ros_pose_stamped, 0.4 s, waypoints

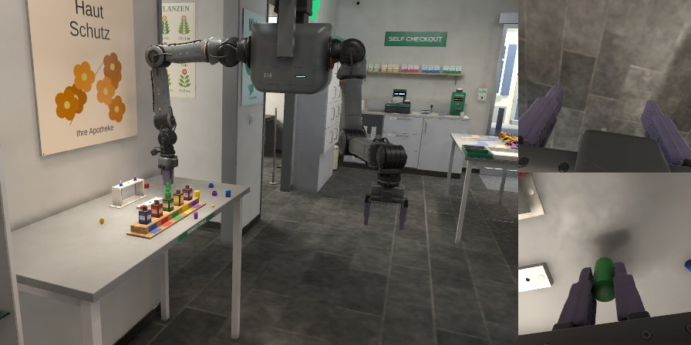R 40 -553 943, 0 0 -100, -100 7 0, 24. L 465 420 1026, 0 0 -100, 0 -100 0, 94. Base. Camera 1745 386 1473, -93 -27 -24, -29 96 3
right_pose: {position: {x: 0.0398, y: -0.5527, z: 0.9429}, orientation: {x: -0.683, y: 0.730, z: 0.000, w: 0.000}}
right_gripper: {position: 0.0241}
left_pose: {position: {x: 0.4650, y: 0.4197, z: 1.0257}, orientation: {x: -1.000, y: 0.000, z: 0.000, w: 0.000}}
left_gripper: {position: 0.0940}
base: {forward: 0.0000, left: 0.0000, turn_left: 0.000}

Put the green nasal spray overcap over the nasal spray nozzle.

right_pose: {position: {x: 0.1198, y: -0.5099, z: 0.9845}, orientation: {x: -0.683, y: 0.730, z: 0.000, w: -0.001}}
right_gripper: {position: 0.0000}
left_pose: {position: {x: 0.4650, y: 0.4195, z: 1.0264}, orientation: {x: -1.000, y: 0.000, z: 0.000, w: 0.000}}
